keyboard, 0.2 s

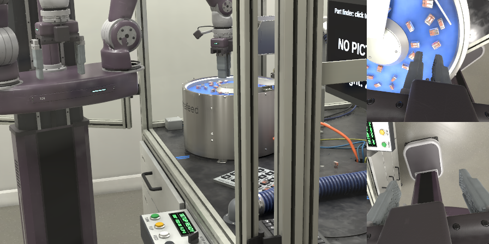R -312 271 1486, 0 100 0, -88 0 -48, 94. L 121 392 1999, 1 100 -1, -50 -1 -87, 18. Base. Camera 673, -1 27 96, 100 4 0

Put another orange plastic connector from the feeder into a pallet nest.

L> a9 r3 w44 e7
